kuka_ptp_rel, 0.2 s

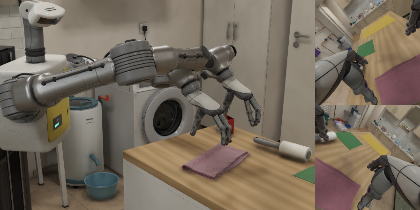R joints 106 41 -88 92 -106 89 -77, 643 -52 137, 1 0 -100, 87 -50 1, 104, tips 9 -10 133, 25 113 135, 7 112 136, -11 113 132. L joints 70 44 -38 78 -115 78 -167, 738 128 136, 1 0 -100, -90 43 -1, 104, tips 9 10 133, 25 -109 136, 6 -112 136, -11 -113 132. Torso joints 653. Camera 643 -1360 623, -12 95 -28, 99 13 0

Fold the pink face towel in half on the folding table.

R: PTP_REL {A1 1.84, A2 -0.30, A3 1.07, A4 1.95, A5 1.80, A6 2.25, A7 1.82}
L: PTP_REL {A1 -0.03, A2 2.77, A3 0.89, A4 3.95, A5 1.74, A6 2.02, A7 1.62}
